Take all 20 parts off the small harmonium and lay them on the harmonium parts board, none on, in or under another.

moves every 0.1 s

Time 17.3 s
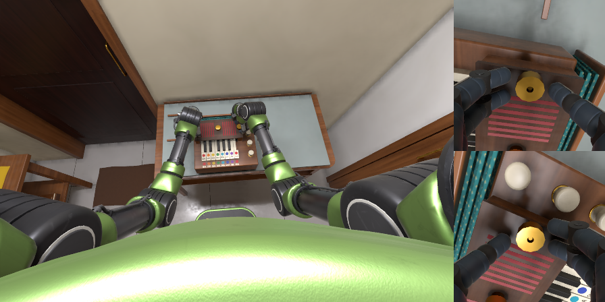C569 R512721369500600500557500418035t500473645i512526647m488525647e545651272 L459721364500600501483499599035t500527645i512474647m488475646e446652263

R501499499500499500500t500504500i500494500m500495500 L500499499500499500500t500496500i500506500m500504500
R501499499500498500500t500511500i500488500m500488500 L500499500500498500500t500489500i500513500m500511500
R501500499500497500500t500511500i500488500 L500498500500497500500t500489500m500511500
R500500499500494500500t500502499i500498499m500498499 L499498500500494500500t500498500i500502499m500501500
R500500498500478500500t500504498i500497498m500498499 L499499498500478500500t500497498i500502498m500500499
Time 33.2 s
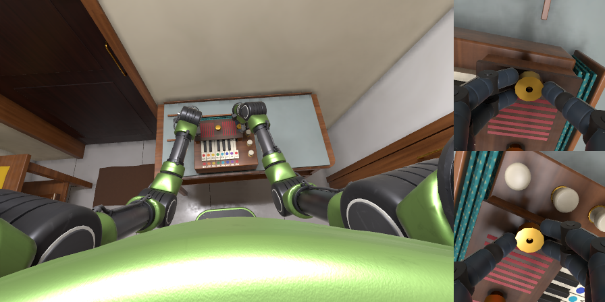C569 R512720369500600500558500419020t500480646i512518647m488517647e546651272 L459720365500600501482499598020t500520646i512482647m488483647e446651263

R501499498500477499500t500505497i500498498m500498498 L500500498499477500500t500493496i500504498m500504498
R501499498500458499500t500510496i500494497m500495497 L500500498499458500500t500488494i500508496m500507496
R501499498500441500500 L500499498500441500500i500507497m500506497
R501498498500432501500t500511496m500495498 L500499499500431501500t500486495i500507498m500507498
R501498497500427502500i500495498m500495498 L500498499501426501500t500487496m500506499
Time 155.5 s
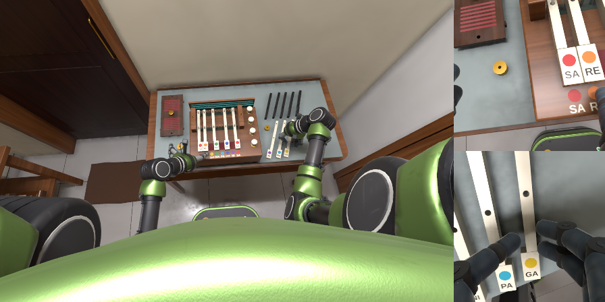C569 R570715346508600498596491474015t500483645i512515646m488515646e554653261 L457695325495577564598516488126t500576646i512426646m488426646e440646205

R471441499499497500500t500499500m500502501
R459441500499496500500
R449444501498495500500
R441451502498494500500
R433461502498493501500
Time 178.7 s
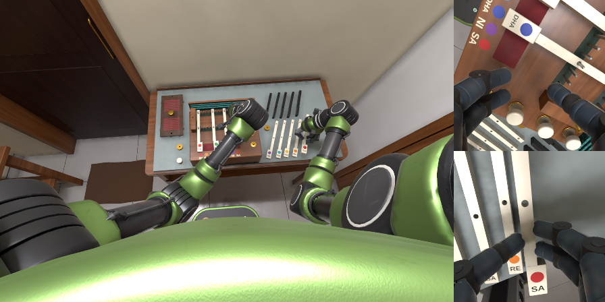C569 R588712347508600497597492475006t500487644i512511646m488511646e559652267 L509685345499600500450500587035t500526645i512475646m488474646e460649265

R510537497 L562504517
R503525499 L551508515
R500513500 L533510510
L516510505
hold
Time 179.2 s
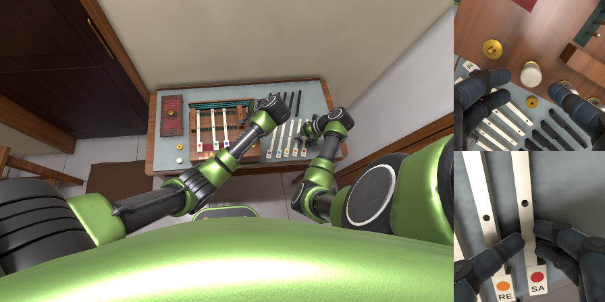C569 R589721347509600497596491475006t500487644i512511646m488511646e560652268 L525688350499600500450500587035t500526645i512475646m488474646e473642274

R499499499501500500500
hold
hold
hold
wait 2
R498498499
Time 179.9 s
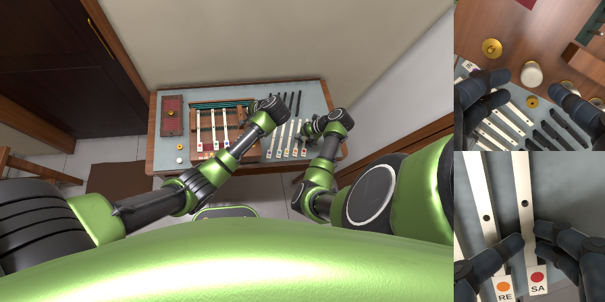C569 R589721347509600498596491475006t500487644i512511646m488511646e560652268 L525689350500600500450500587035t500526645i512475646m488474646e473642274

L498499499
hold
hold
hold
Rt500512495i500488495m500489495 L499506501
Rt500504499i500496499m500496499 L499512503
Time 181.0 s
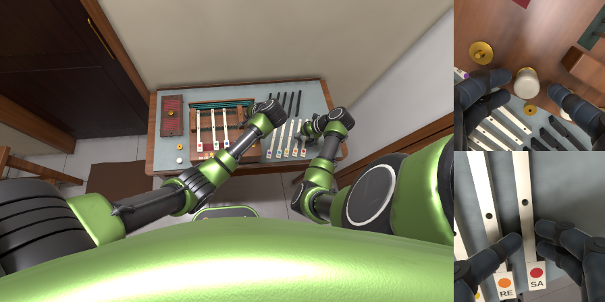C569 R589719347509600498596491475012t500484645i512514647m488514646e560652268 L524695351500600500450500587035t500526645i512475646m488474646e472642274

R490459499t500499500i500503500m500502500
R484456499t500498500m500502500
R479461498t500498501
R482474498m500502501
hold
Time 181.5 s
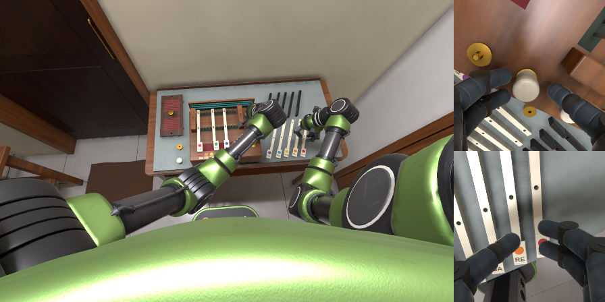C569 R584705347509600498596491475017t500482645i512517647m488516646e558652266 L524696351500600500450500587035t500526645i512475646m488474646e472642274

R495494499
hold
hold
Lt500497500i500503500m500504500
Lt500489500i500511500m500512500
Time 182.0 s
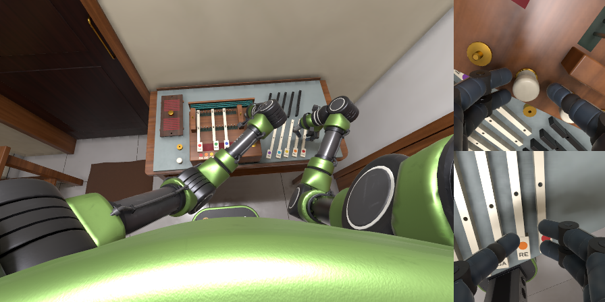C569 R583703347509600498596491475018t500482646i512517647m488517647e558652266 L524696351500600500450500587031t500525645i512476646m488476646e472642274

hold
Li500507500m500507500
Lt500498499i500502499m500503499
Lt500491496i500507497m500509496
Lt500484492i500513494m500514493
Lt500484492i500514495m500515494
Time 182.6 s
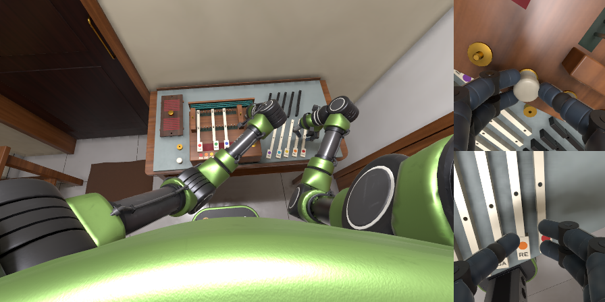C569 R583703347509600498596491475018t500482646i512517647m488517647e558652266 L524696351500600500450500587015t500516644i512483646m488483646e472643274

Lt500483492i500515494m500516494
L499497500
L499493500t500489496i500511497m500512496
L498484500i500510497
L498474499t500487495i500512496m500513495
L498467498t500488496i500511496m500513496
L499466497t500489496m500512496
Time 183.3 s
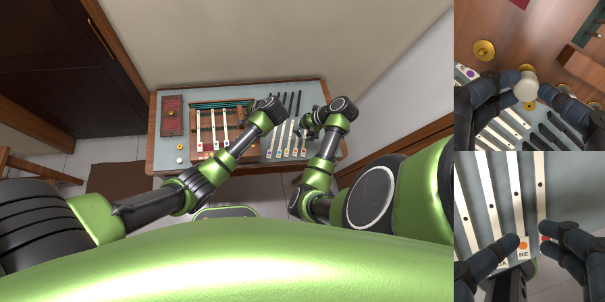C569 R583703347509600498596491475018t500482646i512517647m488517647e558652266 L524690351500600500450500587015t500516644i512484646m488483646e472642274

L500471497
L500478498i500510497m500511496
hold
L499493499
hold
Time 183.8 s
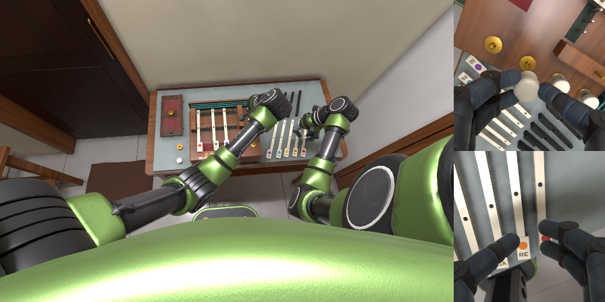C569 R583703347509600498596491475018t500482646i512517647m488517647e558652266 L524682351500600500450500587015t500516644i512484646m488484646e473642275

hold
hold
R489493500500499500500 L486499495
R477488500500498500500 L471500490
R460480501500496500500 L452501484
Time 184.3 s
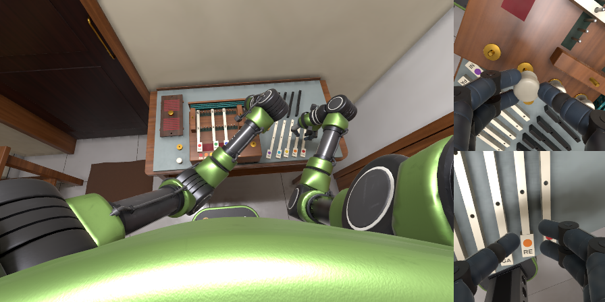C569 R579701347509600498597491476018t500482646i512517647m488517647e557653265 L519682350500600500450500587015t500516644i512484646m488484646e471643273

R447474501500494500500 L439501479
R440470501500493500500 L431502477
R436469500500493500500 L427502477
R434472500500493500500 L427503478t500487494i500512495m500513495
R431476500500492500500 L428503478t500485494i500513495m500514495
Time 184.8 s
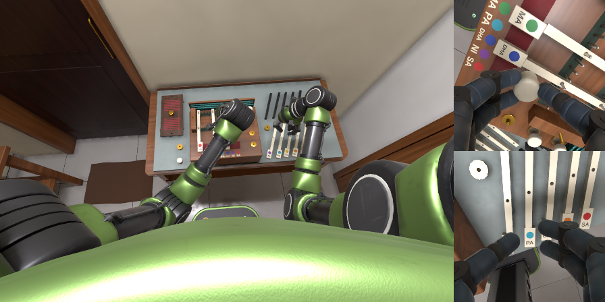C569 R557691348510600499598490485018t500482646i512517647m488517647e554653263 L494683342501600501450500587015t500516644i512484646m488484646e455651261

R429482500500492501500 L428502477t500483493i500515494m500516494
R428488500500492501500 L427501477
R428493501500492501500 L428500477t500489496i500511496m500512496
R428495501500492501500 L430501478i500510496m500511496
R428496502500492501500 L430502478
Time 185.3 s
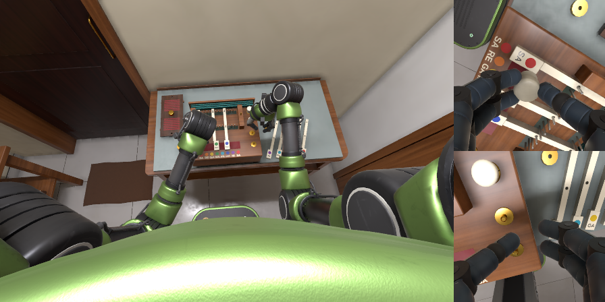C569 R529687349510600500599490496018t500482646i512517647m488517647e550653265 L467684334501600500450500587015t500516644i512484646m488484646e442654245

R428496503500492501500 L429504477i500511496m500512496
R427498503500492501500 L431513478i500510496m500511496
R428500502500492501500 L434524479
R436506501501493501500 L441537482t500487495i500512496m500513496
R449511500501494501500 L448548484t500485494i500513495m500514495
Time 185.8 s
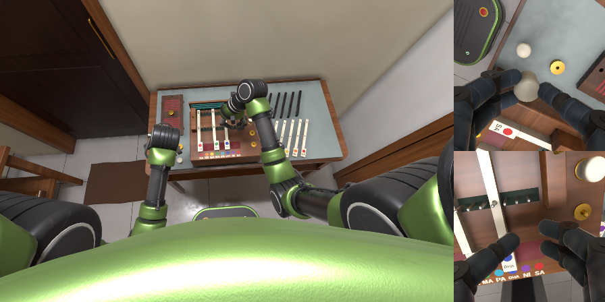C569 R502687350510600501599490506018t500482646i512517647m488517647e545651272 L441692326501600500450500587015t500516644i512484646m488484647e439653228

R467513499 L456556486t500483493i500515494m500516494
R483511499 L464561488
R493507499 L476559491
L486554493
L494539496
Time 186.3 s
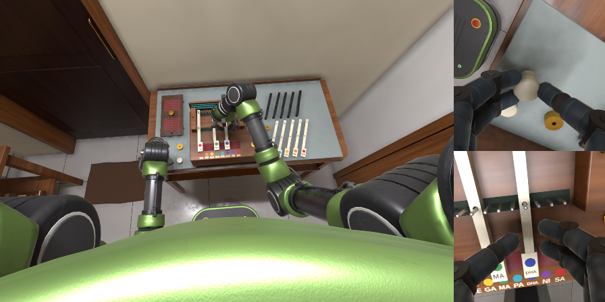C569 R496691350509600501599491508018t500482646i512517647m488517647e542651273 L430714323500600500450500587014t500516644i512484646m488484647e442651221

L498524498
hold
L500504500t500489496i500510496m500511496
hold
hold
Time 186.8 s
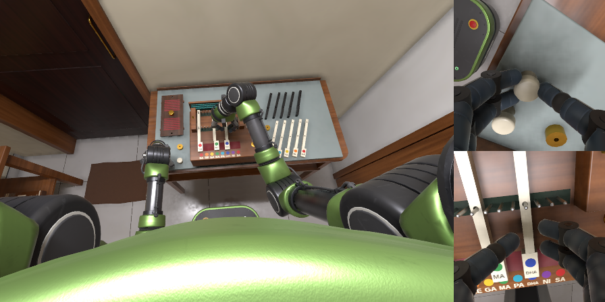C569 R496691350509600501599491508018t500482646i512517647m488517647e542651273 L429718323500600500450500587015t500516644i512484646m488484647e443651222

hold
hold
hold
R501500499 Lt500488495m500512495
Lt500486494i500512495m500513494
R502500499 Lt500484493i500514495m500515494
Lt500489496i500509497m500511496
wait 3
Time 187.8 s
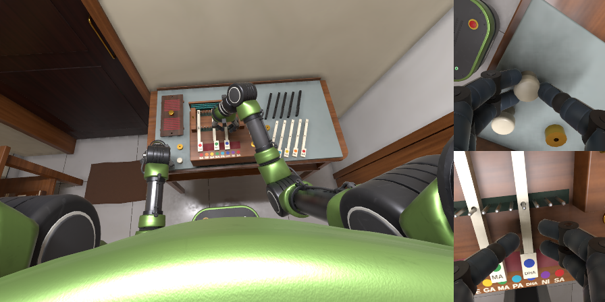C569 R496691350509600501599491508018t500482646i512517647m488517647e542651273 L429718323500600500450500587015t500516644i512484646m488484646e443651222

R499512500 Lt500494498i500505498m500506498
R498524501 Lt500499500i500501500m500501500
R499527501 L501499499t500501500i500499500m500499500
R500521500 L501497499t500503500i500497500m500497500
R501513499500500500500 L500491499t500504500i500496500m500496500
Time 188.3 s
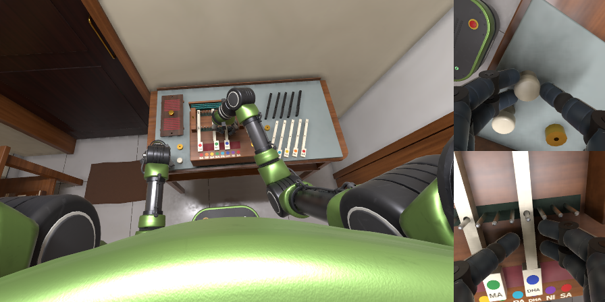C569 R496698350509600501599491508018t500482646i512517647m488517647e543651272 L429718323500600500450500587020t500519645i512482646m488482647e443651221

R501507499 L499483500t500508500i500492500m500492500
L499472499
Rt500499500 L499466499t500505501
L499472499
hold
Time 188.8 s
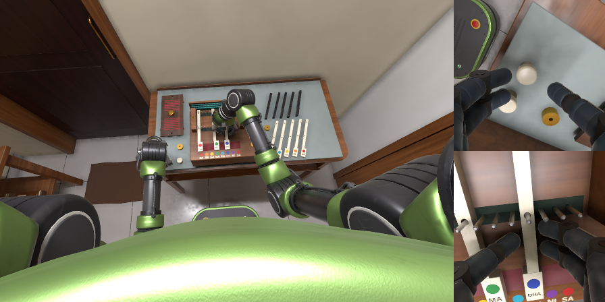C569 R496699351509600501599491508018t500482645i512517647m488517647e543651273 L429708323500600501450499587035t500527645i512475646m488474647e443651221

L500492499
hold
hold
Rt500498501
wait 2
L501500500
L502500500
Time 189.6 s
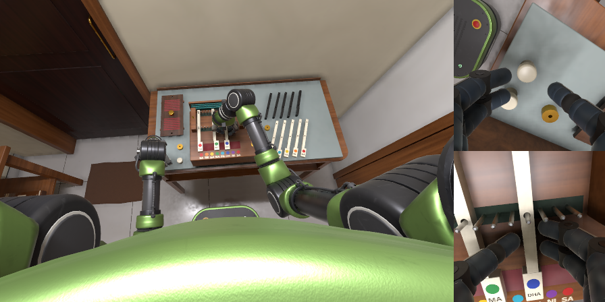C569 R496699351508600501599491508018t500482645i512517647m488517647e543651273 L429707323500600500450500587035t500527646i512475646m488474647e443651221

Rt500498501
hold
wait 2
R501502499t500504501i500495500m500494500
R501503499
Rt500505500i500495500m500494500
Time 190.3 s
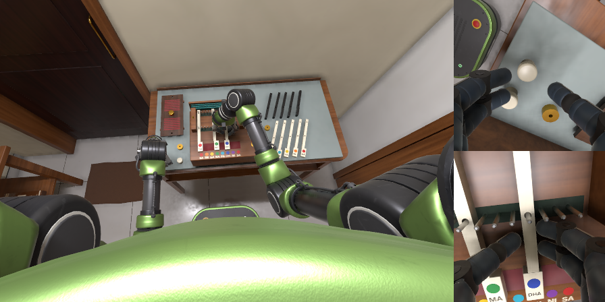C569 R496699351508600501599492508015t500483646i512515647m488515647e543651273 L429707323500600500450500587035t500527646i512475646m488474647e443651221

Rt500502499i500499499m500498499
Rt500508496i500494497m500494497
Rt500517492i500487494m500486494
Rt500525487i500480491m500480490
Rt500525486i500479490m500479489
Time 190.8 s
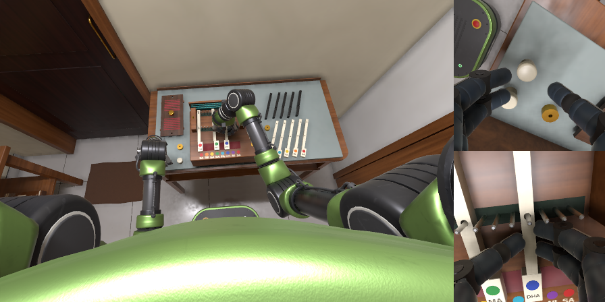C569 R496700351508600501599491508006t500488644i512512646m488511646e543651272 L429707323500600500450500587035t500527646i512475646m488474647e443651221

R501499498503500500500
R500496498505500500500m500479490
R500490498506500500500
R500483498505500500500
R500476498
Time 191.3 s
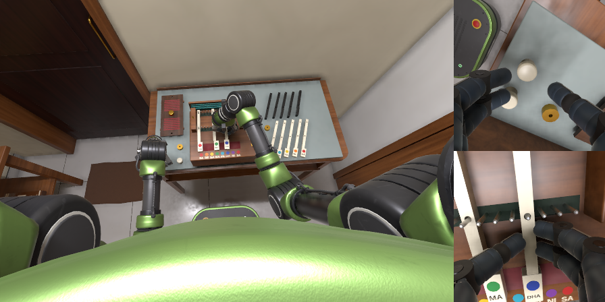C569 R496697350508599507599491508006t500488644i512511646m488511646e543652270 L429707323500600500450500587035t500527646i512475646m488474647e443651221

R500471499500500500500
R500471500497500500500
R500475501496500500500
R501484500496500500500
hold
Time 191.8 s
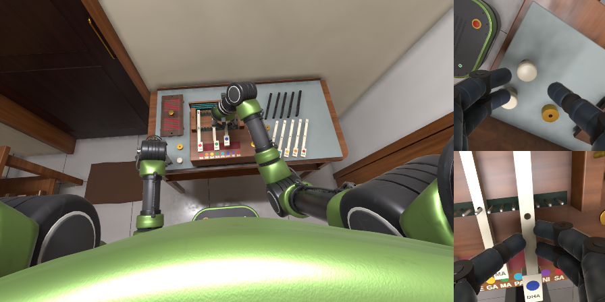C569 R496688350508600504599491508006t500488644i512512646m488511646e542651273 L429707323500600500450500587035t500527646i512475646m488474647e443651221

hold
R500498499
hold
hold
R513496499500501500500t500523488i500480491m500480490 L502488499
R527493500500503500500t500521490i500482492m500481491 L505475500
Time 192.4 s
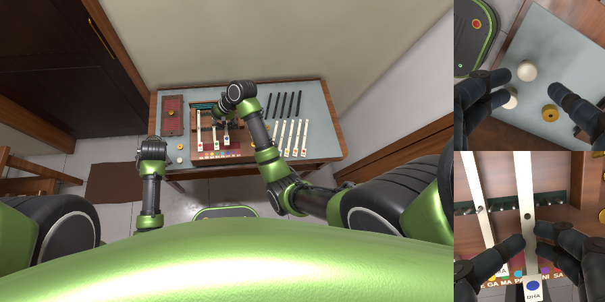C569 R496687351508600503599491508006t500488644i512512646m488511646e542651273 L429707323500600500450500587035t500527646i512475646m488474647e443651221

R546491500500505500500t500520490i500483492m500482491 L518461503
R559491501500507500500t500519491i500483493m500483492 L532454506
R568494500499508499500t500518491i500484493 L545453512
R571499499499509499500 L554456518
R573502499499509499500t500517492m500484493 L561466522
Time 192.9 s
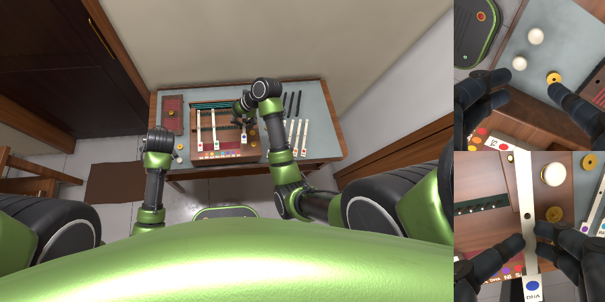C569 R517685351508600502600492499006t500488644i512512646m488511646e548652269 L440691326500600501450499587035t500527646i512475646m488474647e439652226

R575504498499509500500i500485493 L565477525
R575503498500509499500 L568489527
R574503498500509499500 L568496529
R573506499500508499500 L568498530
R572511500500507499500 L567498530
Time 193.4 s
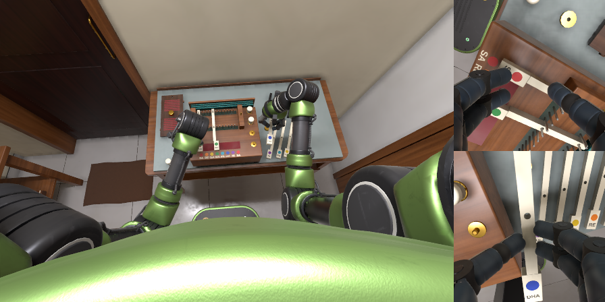C569 R543686351508600500599492489006t500488644i512512646m488511646e552653266 L463686336499600500450499587035t500527646i512475646m488474647e442654245

R572518499499506499500 L566498529
R570525498500505499500 L564498529
R569530498500505499500 L564499530
R568534498500504499500 L564498531
R566535499500504499500 L564499531
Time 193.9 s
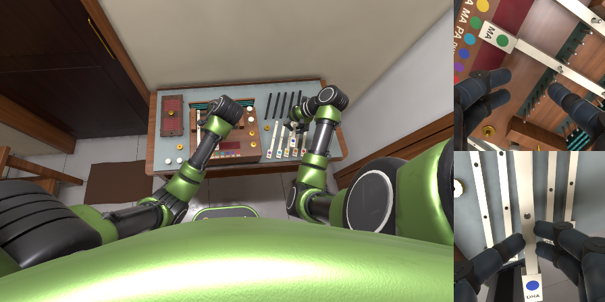C569 R573696351508600499598492480006t500488644i512512646m488511646e557652268 L491686349499600500450500587035t500527646i512475646m488474647e454651263

R565536500500503499500 L563499531
R562539500500503500500 L563501531
R558543501500503499500 L562502530
R543546500 L557505527
R527546500500502499500 L547507522
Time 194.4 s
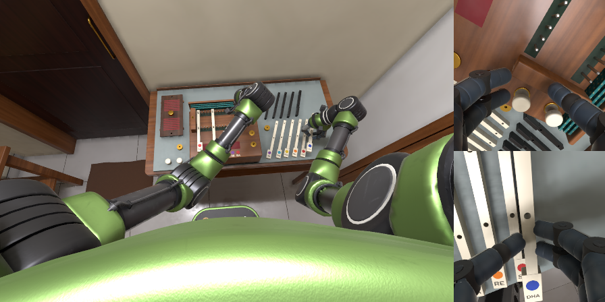C569 R596712352508600498597491476006t500488644i512512646m488511646e564650274 L515686361499600500450500587035t500527646i512475646m488474647e470641279

R512536500 L531509514
R504523499 L516509507
hold
R499504498
hold
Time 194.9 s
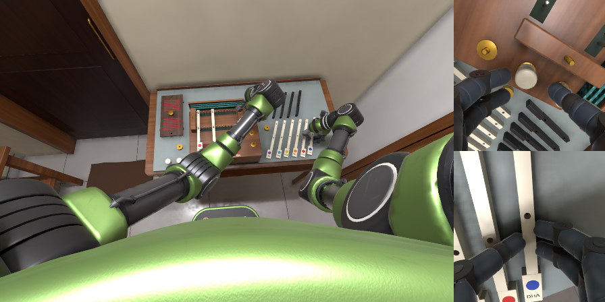C569 R600721352509600498597491476006t500488644i512512646m488511646e567649276 L523690365500600500450500587035t500527646i512475646m488474647e476637284

Rt500516493
hold
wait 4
L498499499
hold
hold
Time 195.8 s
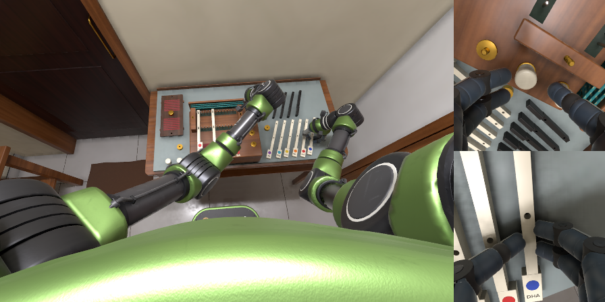C569 R600721352509600498597491476006t500488644i512512646m488511646e567649277 L523690365500600500450500587035t500527646i512475646m488474647e476637284

L499500499
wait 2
Rt500508497i500492497m500492497 L501505498
Rt500501500i500499500m500499500 L503510498
R499501498t500498500i500501500m500501500 L503514498
R499499498t500497500i500502500m500502500 L502515499
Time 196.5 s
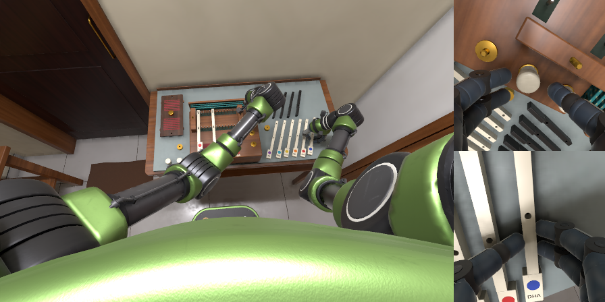C569 R600721352509600498597491476009t500487643i512514646m488513647e567649277 L523693365500600500450500587035t500527646i512475646m488474647e476637284

R500493497 L501513499
R499485497 L500509499
R496470498i500501500
R491458499
R484455499t500499501i500502500m500503500
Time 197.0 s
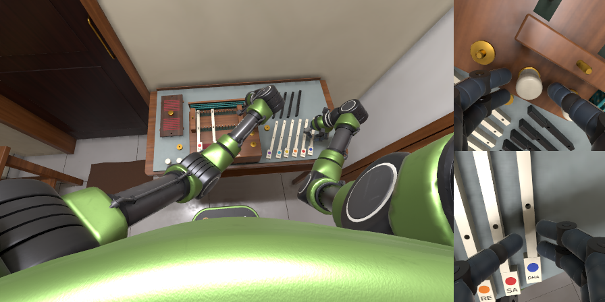C569 R599713352509600498597491475012t500485644i512515646m488514646e565650275 L524696365500600500450500587035t500527646i512475646m488474647e476637283

R479459498t500498501 L499500499
R481473498t500497501
Ri500501500
R495493499t500498501m500501500
R498497499
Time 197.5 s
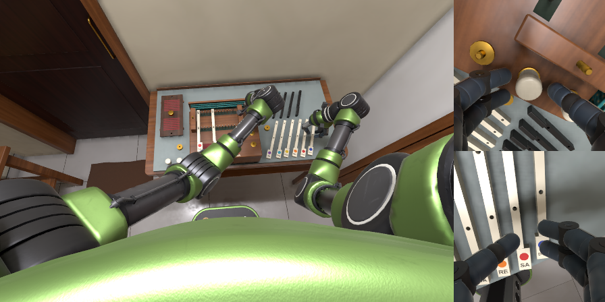C569 R594704351509600498597491475018t500482645i512517646m488517646e563651273 L524696365500600500450500587035t500527646i512475646m488474647e476637283

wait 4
R499499499
R498499499
hold
hold
Lt500491500i500508500m500508500
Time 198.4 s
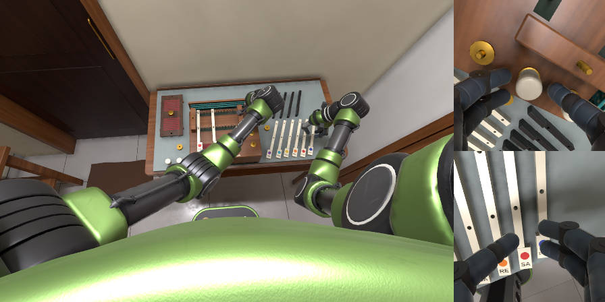C569 R593704351509600498597491475019t500481646i512517646m488517646e563651273 L524696365500600500450500587035t500526646i512475646m488474647e476637283

Lt500488500i500511500m500512500
Lt500488500i500511500m500512500
Lt500497499i500501500m500502499
Lt500492496i500504498m500503498
Lt500484492i500510495m500509495
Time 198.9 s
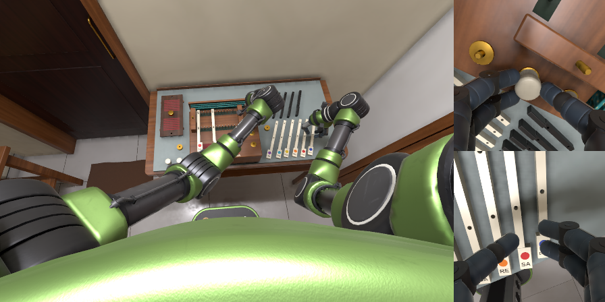C569 R593704351509600498597491475019t500481646i512517646m488517646e563651272 L524696365500600500450500587017t500518645i512483646m488484646e476637283

Lt500481490i500514494m500513494
Lt500482491
L499497498t500481492i500514495m500513496
L499495498
L499488498
L499477498i500514495
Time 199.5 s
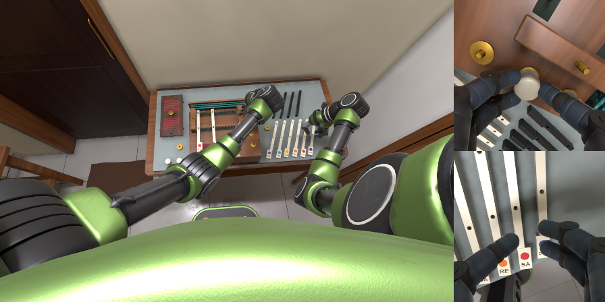C569 R593704351509600498597491475019t500481646i512517646m488517646e563651272 L523695365500600500450500587014t500516644i512484646m488485646e476637283

L499468499t500484493i500513495m500511495
L499465499t500488495i500510496m500509496
L499468499
L499475498
L499483498
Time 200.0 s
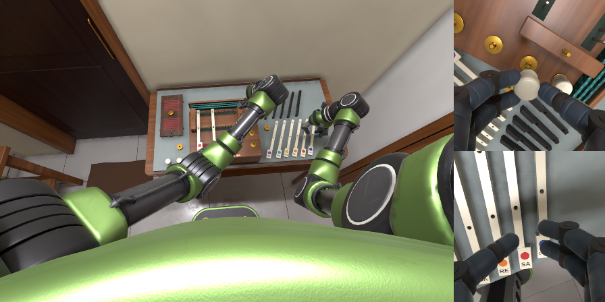C569 R593704351509600498597491475019t500481646i512517646m488517646e563651273 L524683365500600501450500587015t500516644i512483646m488485646e476636283

hold
hold
hold
hold
hold
R488494498500499500500 L486500495
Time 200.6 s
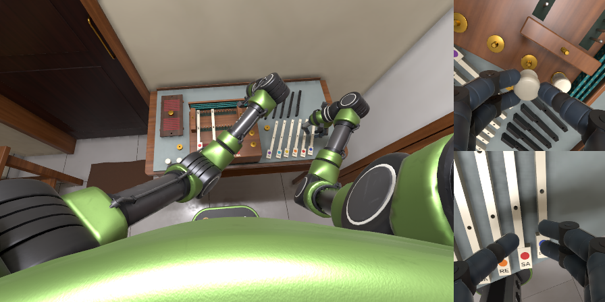C569 R593704351509600498597491475019t500481646i512517646m488517646e563651273 L523682365500600500450500587015t500516644i512483646m488485646e476636284

R475488497500498500500 L471501491
R458480497500496500500 L452502487
R445475497500495500500 L438503485
R436473497500494500500 L429501483
R432474496500494500500 L427500481
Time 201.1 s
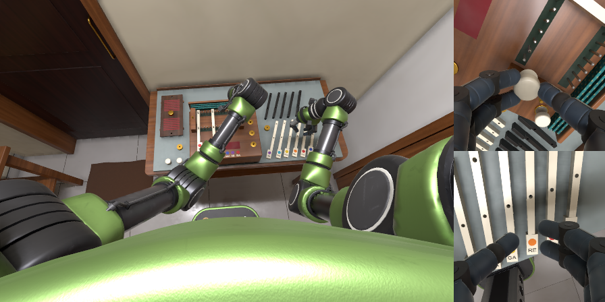C569 R576696351509600498598491481019t500481646i512517646m488517646e558652269 L504683360500600501450500587015t500516644i512483646m488485646e466644276

R431475496500494500500 L427499480
R431476496500495501500 L428500479t500486495i500513496m500511496
R431479497500494501500 L428502479t500484493i500514494m500513495
R430484497500494501500 L428503479t500486494i500513495m500512495
R428489497500494501500 L427503480t500488496i500511496m500509497
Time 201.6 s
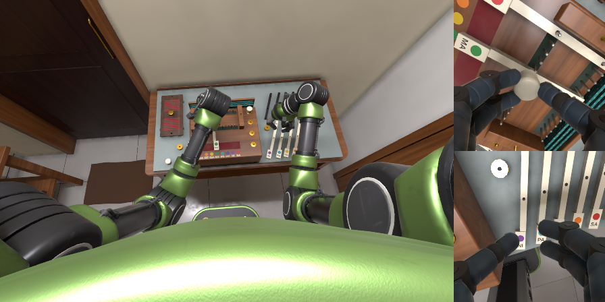C569 R550688350510600499599490489019t500481646i512517646m488517646e553653265 L477683353500600500450500587014t500516644i512483646m488485645e451651263

R427493497500494501500 L425502481
R427496499501494501500 L425503480
R427497501500494501500 L426506479
R428497501500494501500 L430516480t500487495i500512496m500510496
R428496501500494501500 L434526483
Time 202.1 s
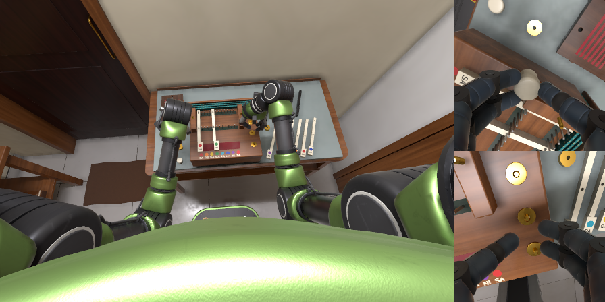C569 R522687350510600500599490497019t500481646i512517646m488517646e549653267 L449686345501600500450500587015t500516645i512483646m488485646e443654249

R427495499500494501500 L441538485
R426495498501494501500 L446547486t500486494i500513495m500511496
R427497497500494501500 L452554487t500484493i500514494m500512495
R429501498500494501500 L457557488t500482492i500516493m500514494
R437507498500494501500 L469556491
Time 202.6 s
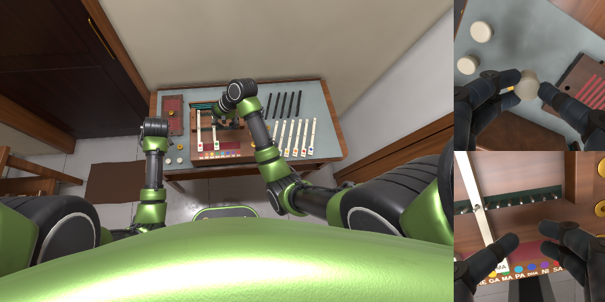C569 R494686350509600500599491505019t500481646i512517646m488517646e542651274 L429705341500600500450500587014t500516645i512484646m488485645e442654240

R448512498 L481552493
R466513498501497501500 L492539496
R482511497 L498525497
L500512499t500485494i500514495m500512495
L501505499t500489496i500511496m500509497
